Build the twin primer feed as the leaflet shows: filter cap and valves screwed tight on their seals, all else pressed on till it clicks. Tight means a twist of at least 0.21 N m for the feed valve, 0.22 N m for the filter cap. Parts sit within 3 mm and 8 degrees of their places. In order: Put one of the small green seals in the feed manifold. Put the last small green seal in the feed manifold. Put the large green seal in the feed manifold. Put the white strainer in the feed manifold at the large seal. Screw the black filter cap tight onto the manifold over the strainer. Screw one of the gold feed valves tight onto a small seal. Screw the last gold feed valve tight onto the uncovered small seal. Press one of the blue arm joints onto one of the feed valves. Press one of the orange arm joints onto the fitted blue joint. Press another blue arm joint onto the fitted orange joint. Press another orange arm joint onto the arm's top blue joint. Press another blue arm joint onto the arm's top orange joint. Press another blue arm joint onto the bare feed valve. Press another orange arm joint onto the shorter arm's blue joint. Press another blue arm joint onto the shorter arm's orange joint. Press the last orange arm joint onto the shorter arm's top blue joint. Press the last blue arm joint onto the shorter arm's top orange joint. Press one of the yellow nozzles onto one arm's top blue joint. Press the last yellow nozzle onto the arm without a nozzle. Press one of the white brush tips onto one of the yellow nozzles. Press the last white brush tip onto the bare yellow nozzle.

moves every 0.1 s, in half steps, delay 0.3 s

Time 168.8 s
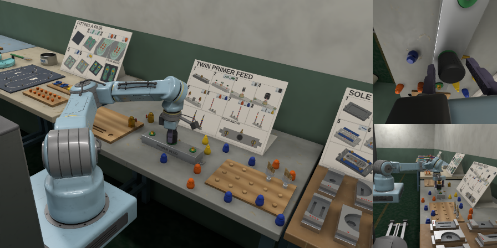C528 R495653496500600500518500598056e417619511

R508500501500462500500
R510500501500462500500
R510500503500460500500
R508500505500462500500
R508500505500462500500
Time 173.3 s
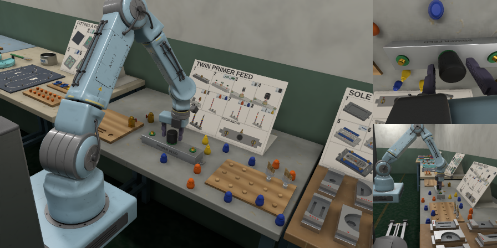C528 R503653500500600500408500540056e460537475

R502498504500484500500
R503498508500468500500
R503498510500462500500
R503500510500462500500e519498490
R501500510500462500500
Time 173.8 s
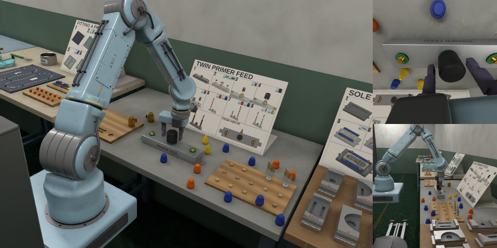C528 R503653501500600500405500532056e461537474

R501500508500462500500
R499500510500462500500
R499500510500462500500
R499500508500462500500
R497500510500462500500
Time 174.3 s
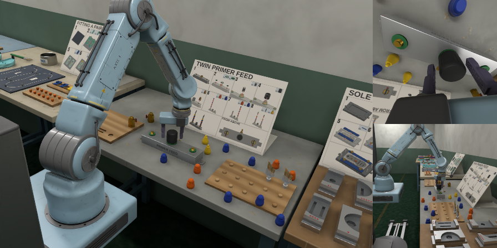C528 R503653503500600500400500493056e465537472

R497500510500462500500
R497502508500462502500
R495502508500462500500
R495500508500462500500
R495500508500462500500
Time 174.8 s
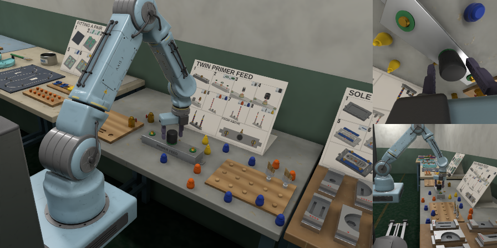C528 R503653506500600500408500461056e467537471

R495500508500464500500
R493500507500462500500
R493500505500462500500
R493500505500462500500
R491500507500462500500
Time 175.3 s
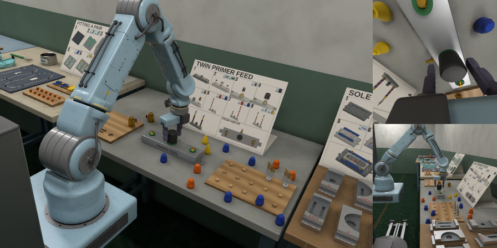C528 R501653508500600500428500431056e469537470

R491500505500462500500
R492500503500462500500
R492500503500462500500
R492500503500462500500
R492500503500464500500
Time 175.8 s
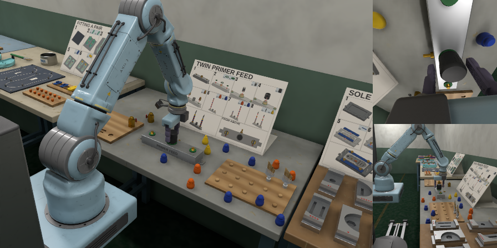C528 R499653509500600500461500408056e472537468

R490500503500462500500
R490500501500462500500
R492500499500462500500
R492500499500462500500
R490500499500462500500e513500489
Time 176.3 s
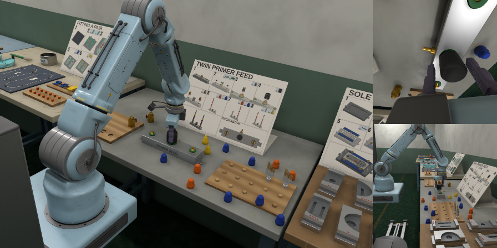C528 R497653510500600500492500400056e473537467

R490500499500464500500
R490500497500464500500
R490500497500462500500
R492498497500462500500
R492500497500462500500
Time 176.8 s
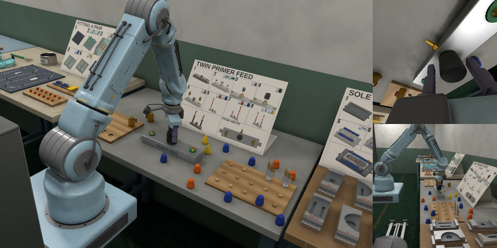C528 R494653509500600500531500405056e476536464

R490500495500462500500
R493500493500462500500
R493500493500462500500
R493500493500462500500
R495500493500464500500
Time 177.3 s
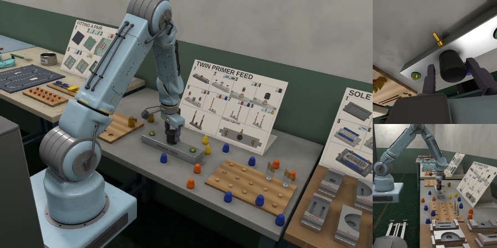C528 R492653508500600500563500422056e478536462

R495500493500462500500
R495500491500462500500
R495500491500462500500
R497500492500462500500
R497500492500462500500
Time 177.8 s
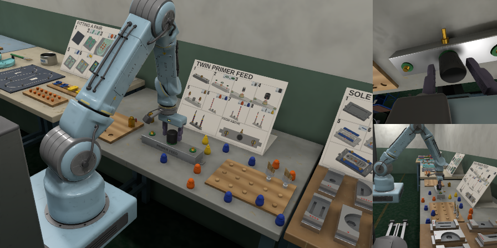C528 R490653507500600500585500447056e479536460

R497500490500462500500
R497500490500462500500
R499500490500462500500
R499500492500464500500
R501500490500464500500
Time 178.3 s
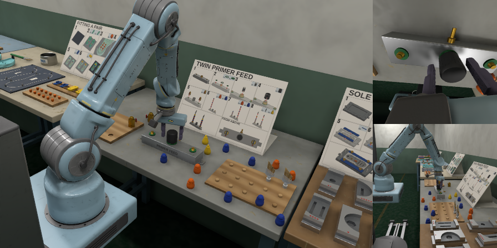C528 R489653504500600500599500485056e482535457

R501500490500462500500
R503500490500462500500
R501500492500462500500e519504486
R503500492500462500500
R505502490500462500500
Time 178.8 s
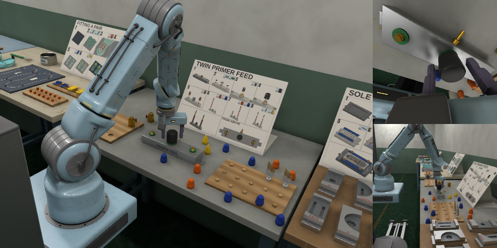C528 R489653502500600500599500517056e485535455

R503502490500462500500
R505500490500462500500
R505500492500462500500
R507500493500462500500
R507500495500462500500
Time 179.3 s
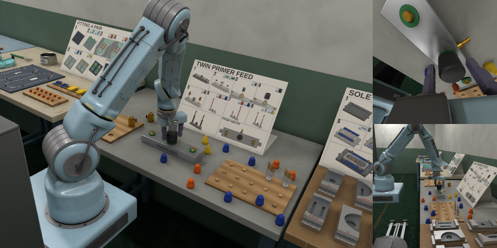C528 R490653499500600500584500554056e490536450

R507500495500464500500
R507500495500464500500
R507500493500462500500
R507500495500462500500
R508500497500462500500
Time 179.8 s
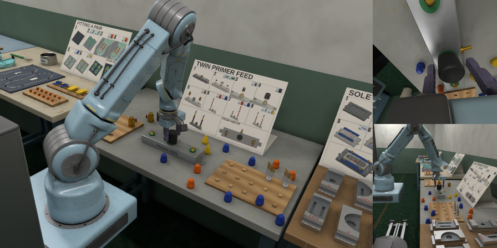C528 R492653497500600500560500580056e493537447

R510500495500462500500
R508500497500462500500
R508500497500462500500
R510500499500462500500
R510500499500464500500
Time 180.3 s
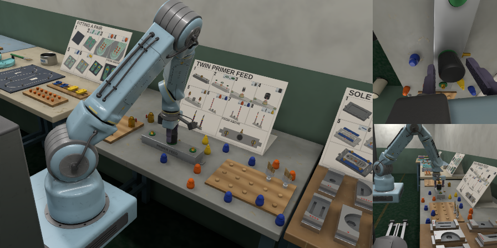C528 R494653496500600500531500595056e496538445

R508500501500464500500
R508500501500462502496
R510500503500462500500
R510500505500464500491e517514493
R505500507500466500500
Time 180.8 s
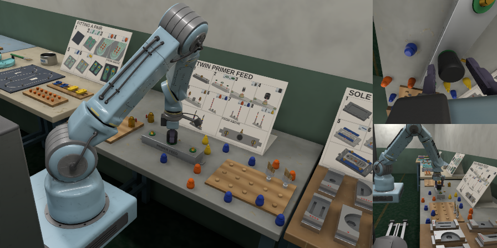C528 R497653496500600500495500600056e500540442

R505502507500468500497
R503500508500472500500
R501500506500478500500
R502500502500488500500
hold
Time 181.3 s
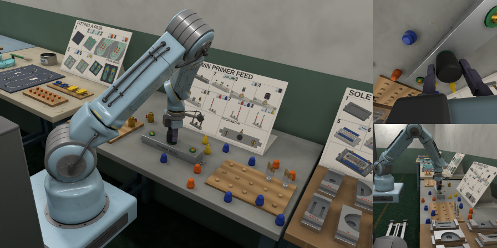C528 R498653498500600500463500593044e503543441

hold
R500500500500500500503
hold
R500500502500500500497
hold
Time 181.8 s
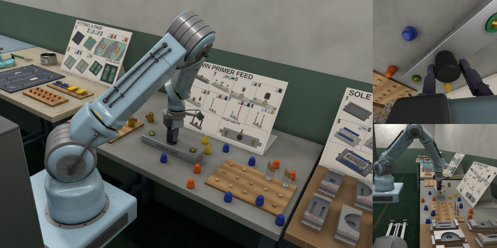C528 R499653498500600500456500590046e504544441

hold
hold
hold
hold
R500500502500500500489
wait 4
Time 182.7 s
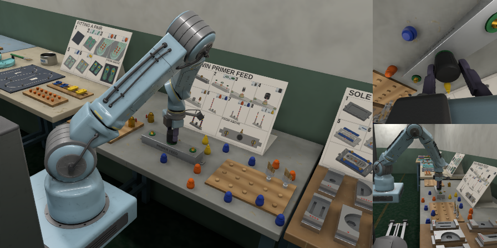C528 R499653498500600500456500590041e504544441

hold
R500500500500500500490
hold
hold
hold
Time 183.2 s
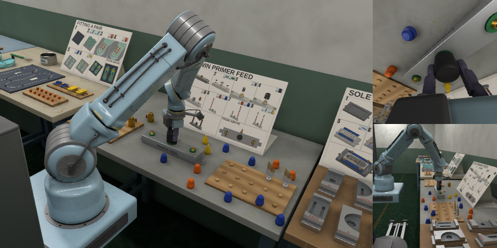C528 R499653498500600500456500590039e504544441

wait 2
R498500500500508500500
R496502500500524500500
R494502497500536500500
R492504499500540500500
R492502499500540500500
R492502499500538500500
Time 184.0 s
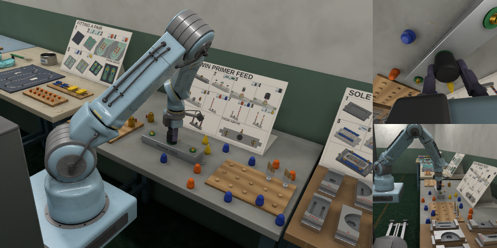C528 R498653498500600500470500595039e503543442

R492502501500540500500
R492502501500540500500
R492502501500538500500
R492502501500538500500
R492502503500540500500
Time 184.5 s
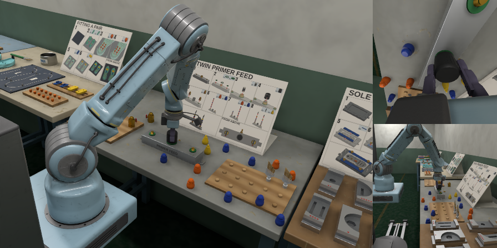C528 R496653498500600500507500600039e499540444

R492502503500540500500
R494502503500538500500
R493502505500538500500
R493502505500538500500
R493502505500540500500
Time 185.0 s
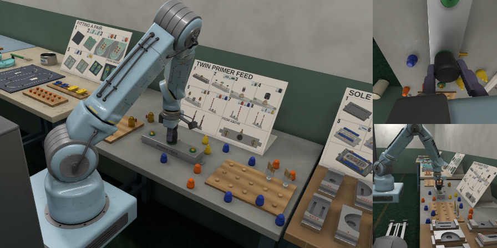C528 R494653498500600500543500590039e495538447

R493502505500540500500
R493502507500538500500
R495502508500538500500
R495502508500538500500
R495502508500540500500
